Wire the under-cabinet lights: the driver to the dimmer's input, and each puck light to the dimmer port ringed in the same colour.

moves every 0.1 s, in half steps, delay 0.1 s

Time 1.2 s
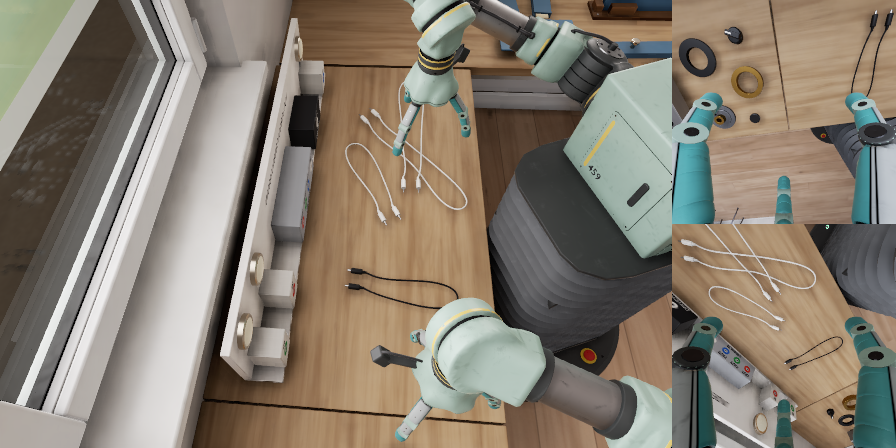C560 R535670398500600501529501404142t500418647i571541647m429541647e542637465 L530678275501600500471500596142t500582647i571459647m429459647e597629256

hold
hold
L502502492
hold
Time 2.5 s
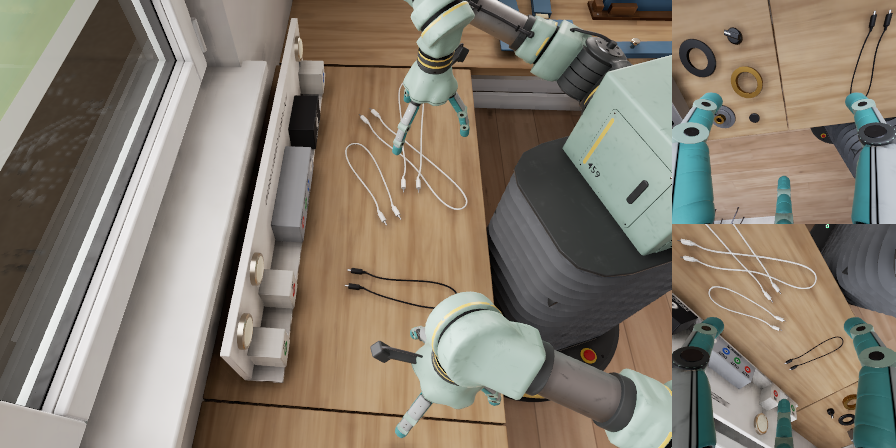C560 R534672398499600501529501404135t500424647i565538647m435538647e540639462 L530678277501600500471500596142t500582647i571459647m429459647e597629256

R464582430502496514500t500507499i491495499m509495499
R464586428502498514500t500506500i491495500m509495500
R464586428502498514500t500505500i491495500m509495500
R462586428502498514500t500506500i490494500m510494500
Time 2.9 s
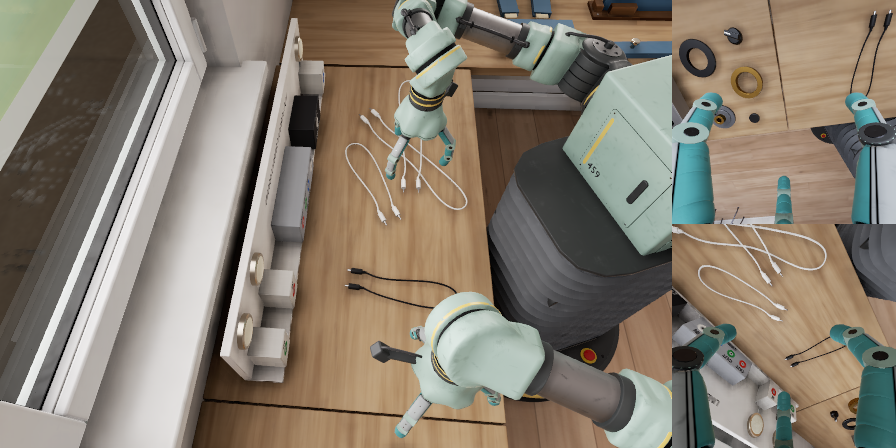C560 R529684388493600502531504405112t500434647i555532647m445532647e536644455 L530678277501600500471500596142t500582647i571459647m429459647e597629256

R460586428502496516500t500507500i490494500m510494500
R460586428502496516500t500508500i490494500m510494500
R460586428502496516500t500508500i490494500m510494500
R460584430502498516500t500508500i490494500m510494500
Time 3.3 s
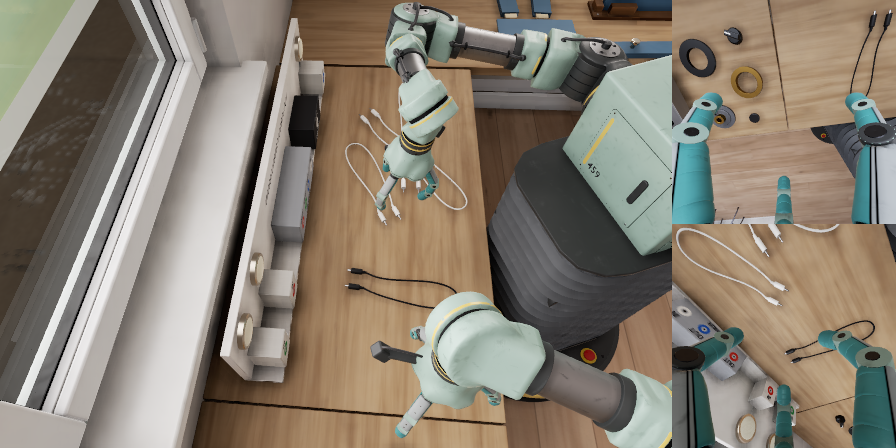C560 R522698377486599504532508406088t500443647i543525647m457525647e532652444 L530678277501600500471500596142t500582647i571459647m429459647e597629256

R460582432502498514500t500508500i490494500m510494500
R460582434502498514500t500509500i489494500m511494500
R462582434502496514500t500512500i489494500m511494500
R462582434502496516500t500512500i489494500m511494500e496542430
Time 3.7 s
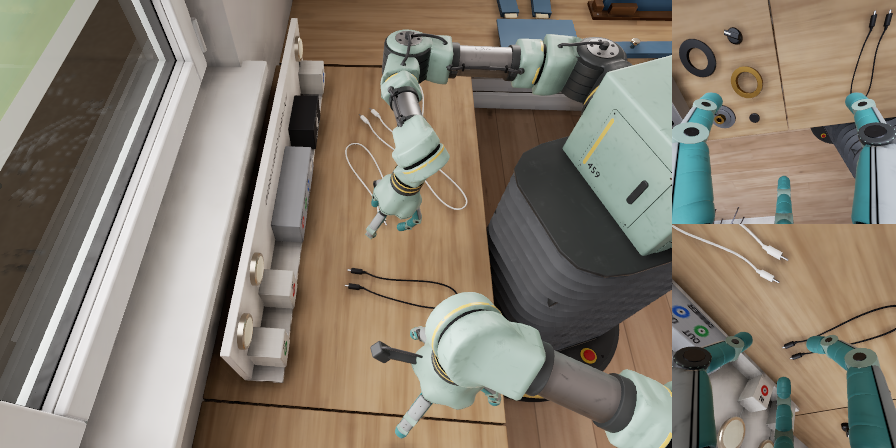C560 R514713364477597505532512406059t500455647i529517647m471517647e529662431 L530678276501600500471500596142t500582647i571459647m429459647e597629256

R464578436502496516500t500512500i495497500m505497500e500530432 Le494502504
R474558454t500512500i496498500m504498500
Rt500507500i498499499m502499499
Rt500506498i489494496m511494496
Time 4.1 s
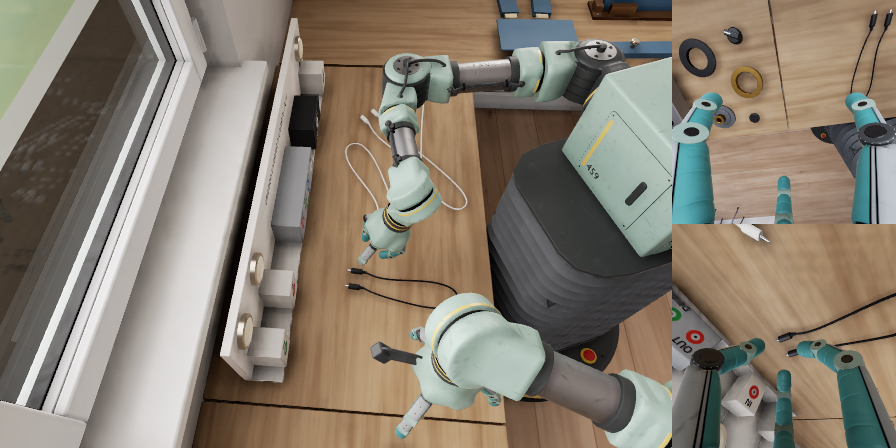C560 R509724354470595506533516407037t500471647i522513647m478513647e529665422 L530678276501600500471500596142t500582647i571459647m429459647e597629256

Rt500503500i499499500m501499500
R502498500t500506498i494497498m506497498
Rt500514495i487492493m513492493
Rt500501501i493496501m496502501
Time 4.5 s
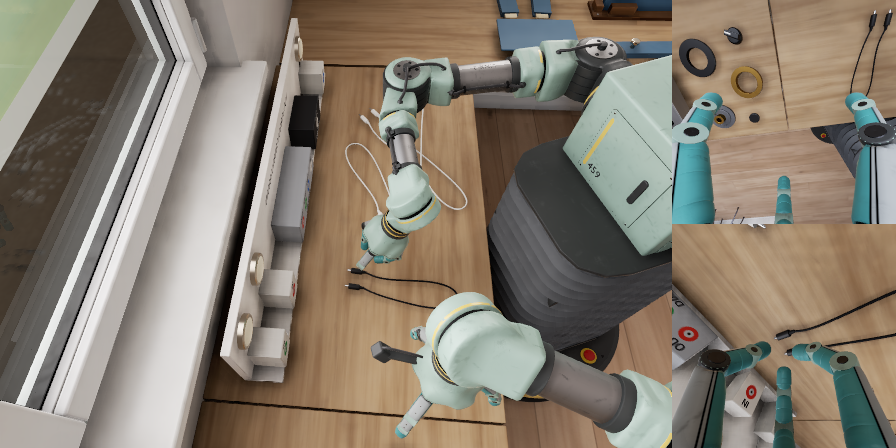C560 R509726354470595506533516407022t500477645i515509645m485509645e529666422 L530678276501600500471500596142t500582647i571459647m429459647e597629256

Ri486492491
Ri487492490
Ri487492490
Rt500499500i488493489
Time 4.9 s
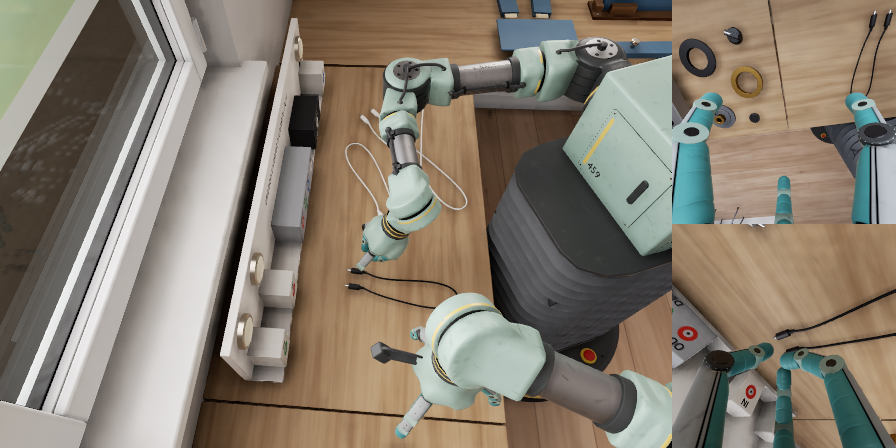C560 R509726354470595506533516407015t500477647i498499635m480511646e529666422 L530678276501600500471500596142t500582647i571459647m429459647e597629256

Ri489494488
Ri489494487
Ri492495488
Ri495497490
